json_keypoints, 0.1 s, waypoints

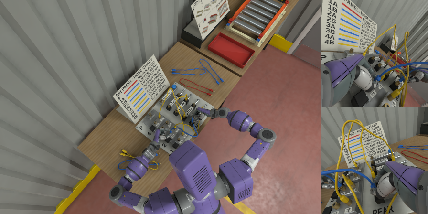R 518 -218 914, -14 76 -64, 99 11 -8, 2, tips 13 35 124, 16 58 125, 6 45 63, -10 43 56. L 501 -34 908, -3 -91 -40, -100 3 1, 2, tips 16 -34 124, 16 -57 125, 7 -46 63, -10 -43 55. Base. Camera 49 190 2370, 40 -15 -90, -39 -92 -2
{"right": {"points": [533.9, -309.1, 991.0, 506.8, -219.3, 915.4, 528.2, -217.0, 913.6], "thumb": [13.0, 34.9, 123.7], "index": [16.3, 58.0, 125.2], "middle": [6.2, 45.0, 62.9], "ring": [-9.8, 42.7, 56.1]}, "left": {"points": [504.7, 75.6, 956.4, 489.9, -33.9, 908.2, 512.2, -34.5, 908.0], "thumb": [15.9, -34.0, 123.7], "index": [16.0, -57.0, 125.3], "middle": [6.9, -45.7, 62.6], "ring": [-9.8, -43.5, 55.3]}, "base": [0.0, 0.0, 0.000]}

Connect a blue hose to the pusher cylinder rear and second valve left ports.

{"right": {"points": [533.7, -308.9, 990.0, 507.1, -219.0, 914.4, 526.9, -216.8, 912.7], "thumb": [17.9, 60.6, 112.9], "index": [20.8, 32.0, 113.1], "middle": [6.1, 45.0, 62.9], "ring": [-10.6, 41.9, 56.7]}, "left": {"points": [504.5, 75.6, 954.6, 490.9, -33.8, 906.2, 510.9, -34.3, 905.9], "thumb": [18.6, -65.5, 108.4], "index": [22.4, -26.0, 108.0], "middle": [6.9, -44.8, 63.0]}, "base": [0.0, -0.2, -0.001]}
